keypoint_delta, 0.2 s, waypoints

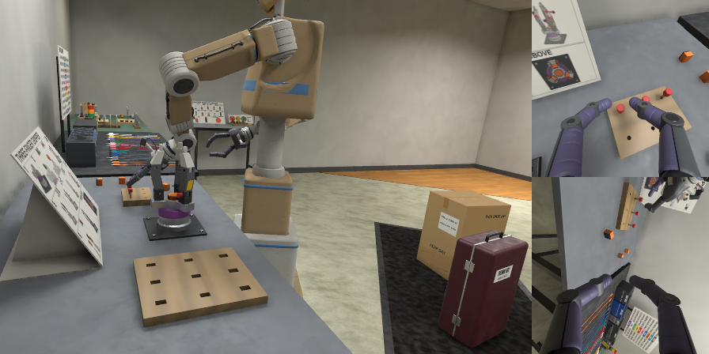R -208 260 1447, -87 43 -25, -33 -88 -34, 25, tips 0 -21 146, 0 21 146. L -431 337 1162, -74 67 -4, -11 -6 99, 25, tips 0 21 146, 0 -20 146. Base. Camera 422, 2 24 97, 100 -8 0

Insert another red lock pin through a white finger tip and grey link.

R500500500502504502499496498t500500500i500500500 L501513508495497492497491483i500500500 B500500500
